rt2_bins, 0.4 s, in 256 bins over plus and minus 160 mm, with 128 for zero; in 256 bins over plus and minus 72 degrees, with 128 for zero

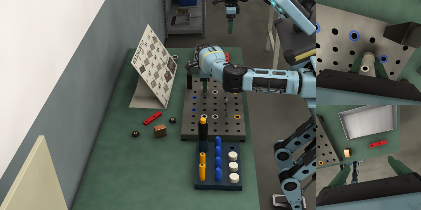R 389 -403 236, 0 1 -100, -1 -100 -1, 110. L 519 -63 66, 0 0 -100, -1 -100 0, 34. Base. Camera 493 1579 1165, 13 -80 -59, -99 -11 -7

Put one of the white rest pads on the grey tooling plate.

0 128 128 128 128 128 128 0 128 128 121 128 128 128 196 128 128 128
